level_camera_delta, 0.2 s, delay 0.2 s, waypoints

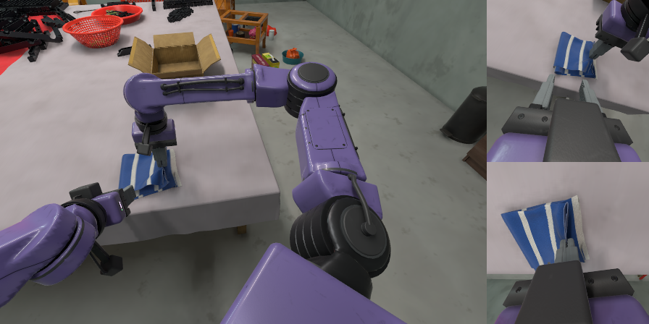R -224 467 433, -10 100 1, 96 9 25, 2. L -266 405 273, -16 64 75, 96 -8 27, 50. Camera 511, 0 74 68, 100 0 0

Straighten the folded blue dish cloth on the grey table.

R517520505499500500498 L500500500499500500500
